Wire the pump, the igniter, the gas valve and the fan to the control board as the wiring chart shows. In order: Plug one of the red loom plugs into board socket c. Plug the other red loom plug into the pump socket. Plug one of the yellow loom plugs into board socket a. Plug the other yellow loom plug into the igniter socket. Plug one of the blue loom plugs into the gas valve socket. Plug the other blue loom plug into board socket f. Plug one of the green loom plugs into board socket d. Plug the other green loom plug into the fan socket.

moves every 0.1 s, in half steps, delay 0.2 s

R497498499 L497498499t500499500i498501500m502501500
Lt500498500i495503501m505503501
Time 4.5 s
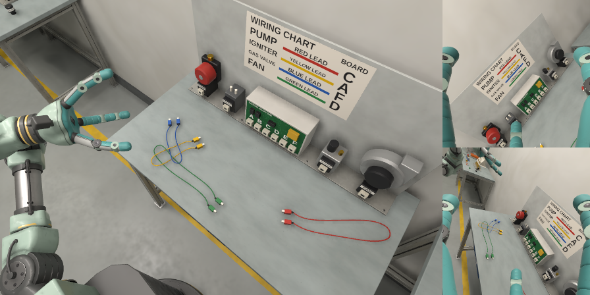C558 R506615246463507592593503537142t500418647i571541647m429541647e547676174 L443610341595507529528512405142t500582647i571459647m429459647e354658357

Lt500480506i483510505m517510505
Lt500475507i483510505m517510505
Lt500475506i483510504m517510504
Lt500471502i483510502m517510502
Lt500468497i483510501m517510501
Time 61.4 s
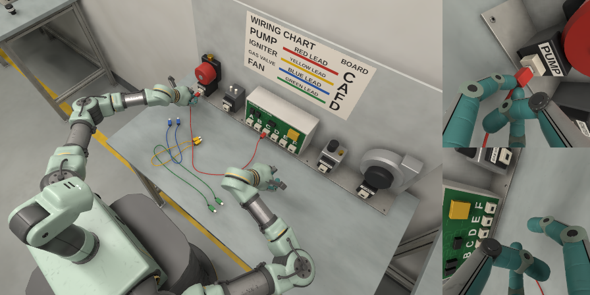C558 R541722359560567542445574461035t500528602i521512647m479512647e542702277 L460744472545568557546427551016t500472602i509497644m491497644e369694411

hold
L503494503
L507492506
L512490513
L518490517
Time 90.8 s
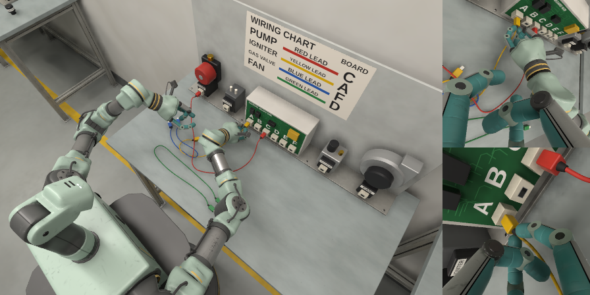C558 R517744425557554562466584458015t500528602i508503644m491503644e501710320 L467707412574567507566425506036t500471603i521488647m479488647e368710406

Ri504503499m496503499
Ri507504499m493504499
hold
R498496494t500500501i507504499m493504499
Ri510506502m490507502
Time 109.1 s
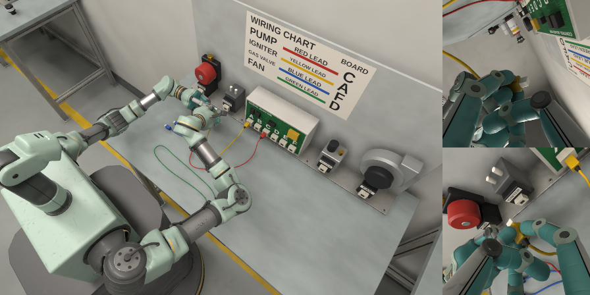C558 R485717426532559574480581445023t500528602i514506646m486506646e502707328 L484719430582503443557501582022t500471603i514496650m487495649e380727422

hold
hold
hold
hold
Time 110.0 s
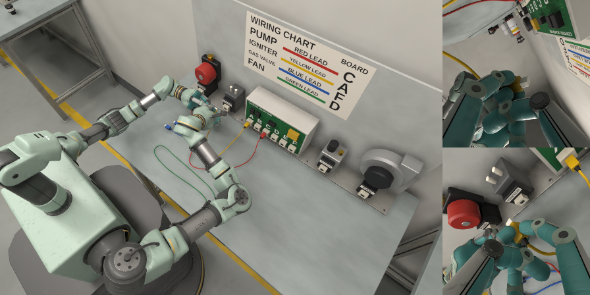C558 R485717426532559574480581445022t500528602i514505645m487505645e502707328 L484719430582503443557501582022t500472603i514497650m486496649e380727422

Li507497501m492495500
Li502498501m497497501
Li501497500m499498500
Li499497498m502499499
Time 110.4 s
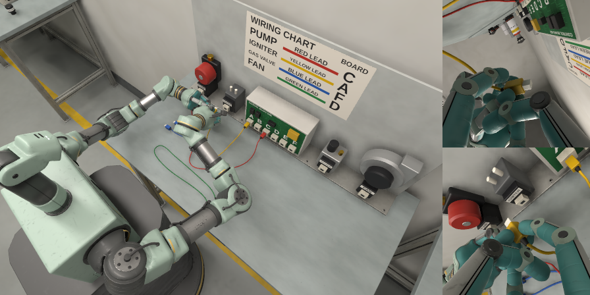C558 R485717426532559574480581445022t500528602i514504645m487504645e502707328 L484719430582503443557501582036t500471602i522492649m477490648e380727422

Li500497498
Lm501499499
Li501498499m500499499
Li500499499
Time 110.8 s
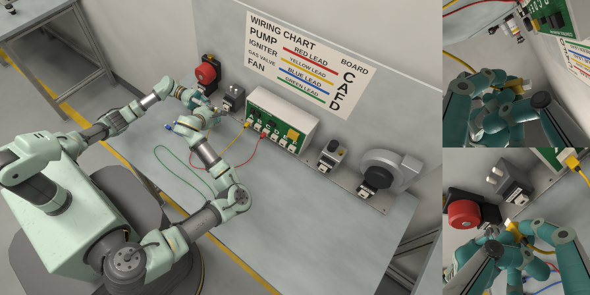C558 R485717426532559574480581445022t500528602i514504645m487504645e502707328 L484719430582503443557501582035t500472603i521489648m479489647e380727422

hold
Lm500499500
hold
L494496500
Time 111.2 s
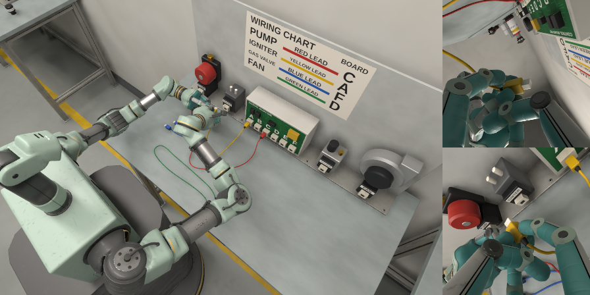C558 R485717426532559574480581445022t500528602i514504645m487504645e502707328 L484719430582503443557501582036t500471602i521488647m479488647e380727422

L459492521
R501502497500502500500 L417488545503500501500e455496512
R500524500498510501500 L375484559512500502500e424490520
R498554505497520503500 L357482558523500504500
R492588527496534506500 L366484541548502506500
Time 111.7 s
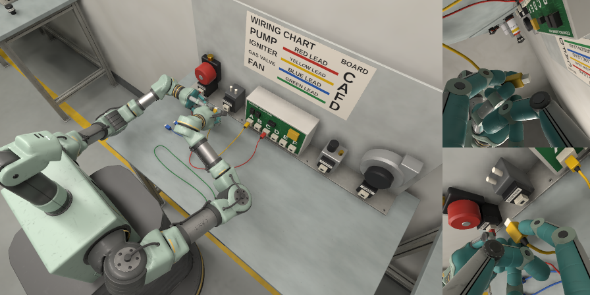C558 R485717426532559574479581445022t500528602i514504645m487504645e502707328 L480719433582503443557501582036t500472603i521488647m479488647e377727423

R488610550495542509500 L385488521571502510500
R496614575494542507500 L414490500589504511500
R511602586496536506500 L433488490596502513500
R524576581497526503500 L450486484598502512500
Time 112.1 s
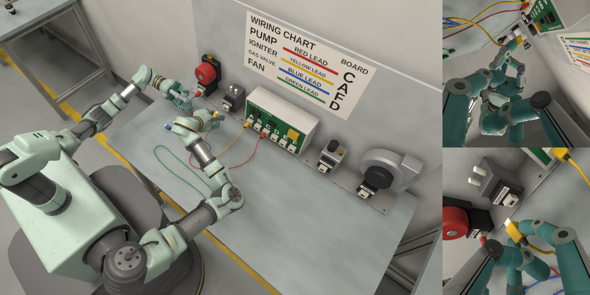C558 R485731431542562566467578447022t500528602i514504645m487504645e491714335 L458717441582521446558482580036t500471602i521488647m479488647e357723427

R531550565 L460480482600502511500
R525524541 L468472480599504510500
L473464481599506510500
L477458481596506508500
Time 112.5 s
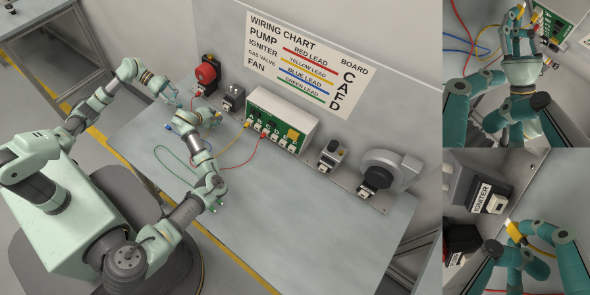C558 R488743443550564558459576451022t500528602i514504645m487504645e482712343 L449717440579550464561448560036t500471603i521488647m479488647e348718429

L479452480594506507500
L481454484583506507500
L482456488567506505500
L486470493543506504500
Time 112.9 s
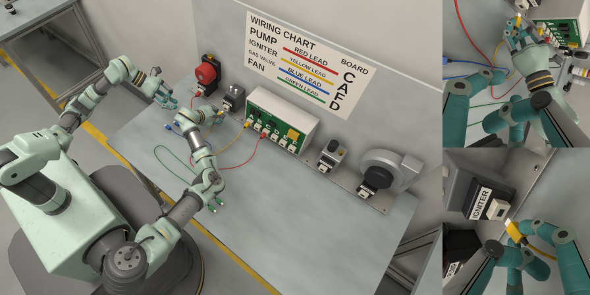C558 R489744445550564558459577451022t500528602i514504645m487504645e482711343 L446712438575565489565430530036t500471603i521488647m479488647e345713431

L492482497522504502500
hold
hold
hold
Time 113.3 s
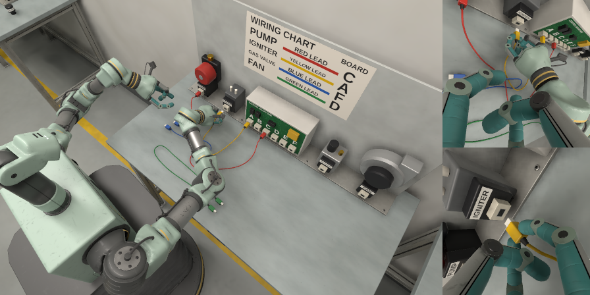C558 R489744445550564558459577451022t500528602i514504645m487504645e482711344 L444707438574567507567426507036t500471602i521488647m479488647e344709432

L500496496
R501496497
R508494503
R512492508
R513492512
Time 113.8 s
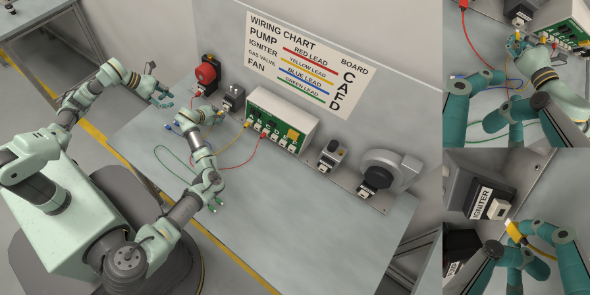C558 R489744445550564559459577451022t500528602i514504645m487504645e482711344 L444707438574567507567426506036t500472603i521488647m479488647e344709432

R513494510
R510496509501500502500
R509498507
R509498507
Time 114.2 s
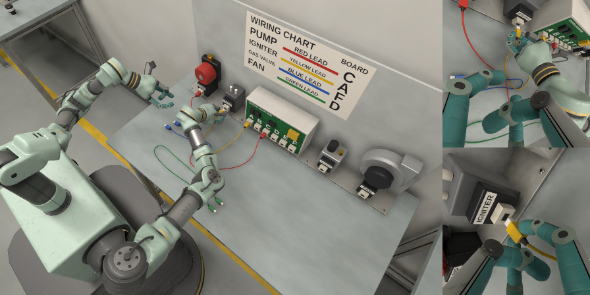C558 R491744447550564558459577451022t500528602i514504645m487504645e481709345 L444707438574567507567426506036t500471602i521488647m479488647e344709432

R509496507
R509496507
R509496507
R509496505
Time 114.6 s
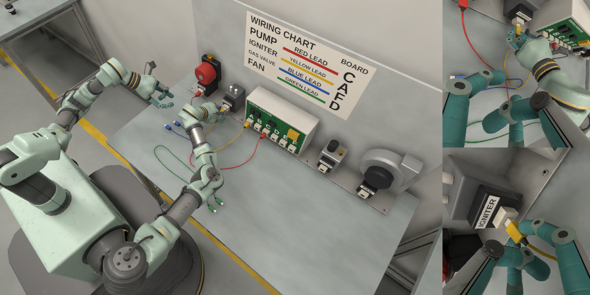C558 R493744449549565558458576451022t500528602i513504645m487504645e480708346 L444707438574567507567426506036t500471603i521488647m479488647e344709432

hold
hold
hold
hold
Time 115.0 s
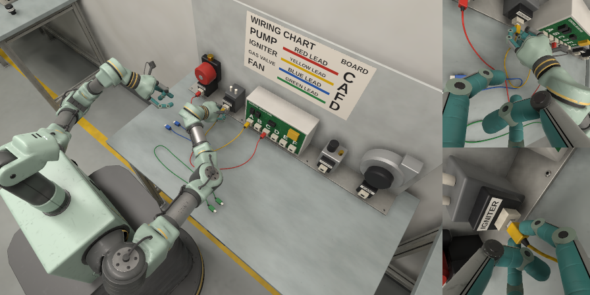C558 R493744450549565558458576451022t500528602i513505645m487505645e480707346 L443707438574567507567426506036t500471603i521488647m479488647e344709432

Ri505503500m495503500
Ri507504499m493504499
Rm493504499
Rt500500498i508504499m493504499
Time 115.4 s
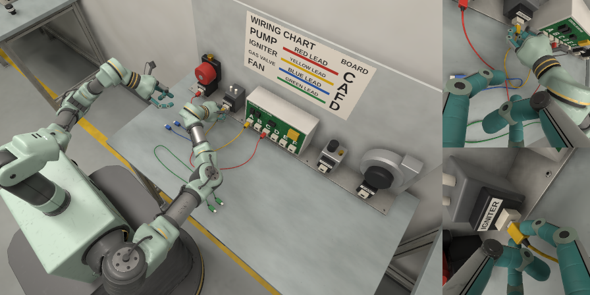C558 R494744450549565559458576451026t500528602i516507645m484507645e480707347 L444707438574567506567426506036t500471602i521488647m479488647e344709432

Ri502502501m497502501
Ri499501502m501501502
hold
Ri497500501
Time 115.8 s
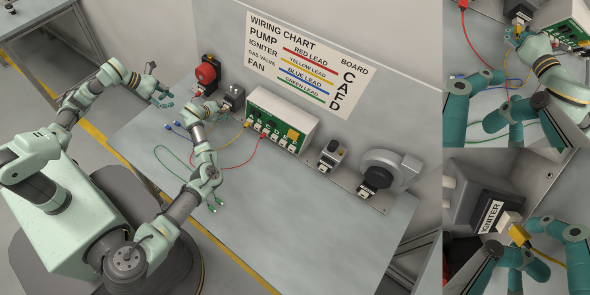C558 R494744450549564559458576451034t500528600i521511645m479510645e480707347 L444707438574567507567426506036t500472603i521488647m479488647e344709432

Rt500500501m502500501
hold
Rt500500502
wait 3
R493496488
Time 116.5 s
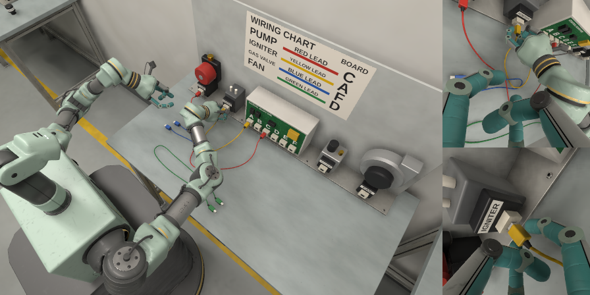C558 R494744450549564559458576451031t500528602i518510646m482510647e480707347 L444707438574567506567426506036t500472603i521488647m479488647e344709432

R485496478
R481496473
R483496474
hold
R494498490
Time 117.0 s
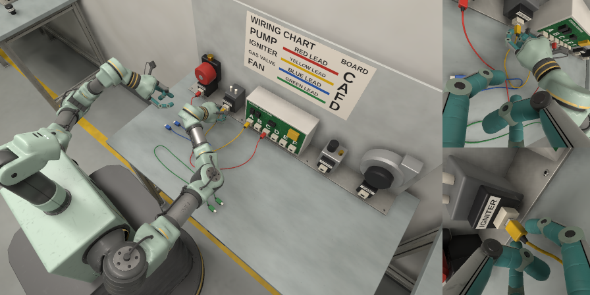C558 R492744448549564559458576451031t500528603i518510646m482510647e481708345 L444707438574567506567426506036t500471602i521488647m479488647e344709432

hold
R498498494
hold
hold
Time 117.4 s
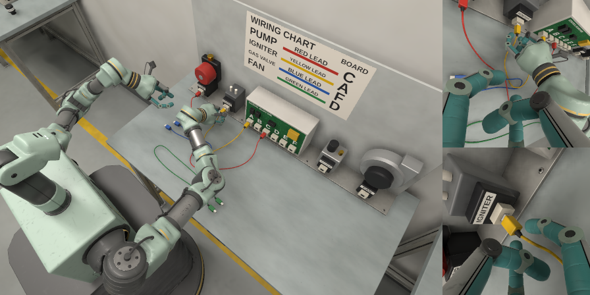C558 R491744447549564559458576451031t500528603i518510646m482510647e482710344 L444707438574567506567426506036t500471602i521488647m479488647e344709432

Ri493496501m508496500
Ri488493496m513493495
Ri488493496m513493495
Ri486492493m514492493
Ri487493493m513493493
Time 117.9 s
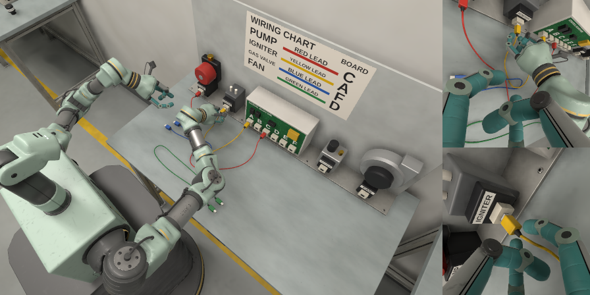C558 R491744446549564559458576451020t500528602i511506645m490506645e482710344 L444707438574567506567426506036t500472603i521488647m479488647e344709432

Ri486494492m514493492
Rm513495492
Rt500500499i487497493
R504496498t500499497i487498493m513497492
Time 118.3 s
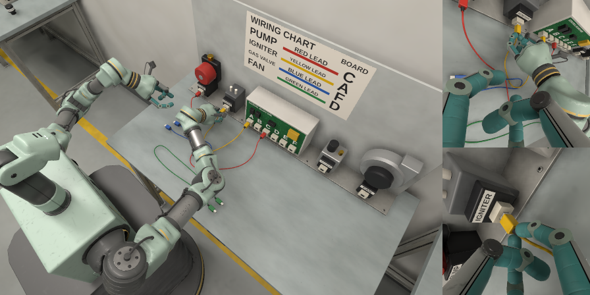C558 R490744446549565559458576451015t500528603i509502644m492502644e482710344 L443707438574567507567426506036t500471602i521488647m479488647e344709432

hold
hold
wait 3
R505496502
R509494505
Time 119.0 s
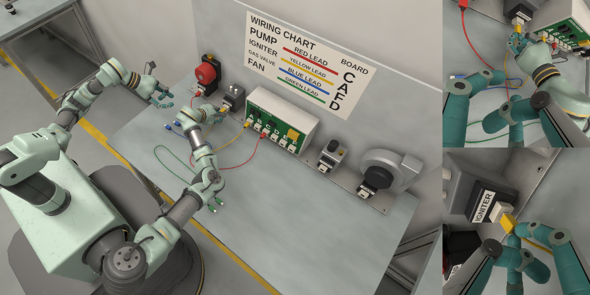C558 R490744446549565559458576451014t500527600i509502644m492502643e482710344 L444707438574567507567426506036t500471602i521488647m479488647e344709432

R513492510
R519490516
R523492519t500500499i487496493m513495492
R523494521
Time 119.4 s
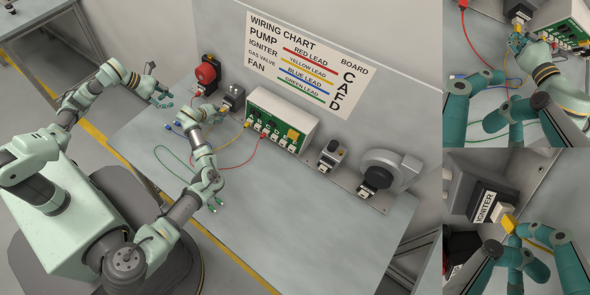C558 R491743447549565558458576451015t500527600i509504644m492504644e481709345 L443707437574567507567426506036t500472603i521488647m479488647e344709432

R522496517m513494492
R517494510t500500501
R512498502i486492492
R505504496
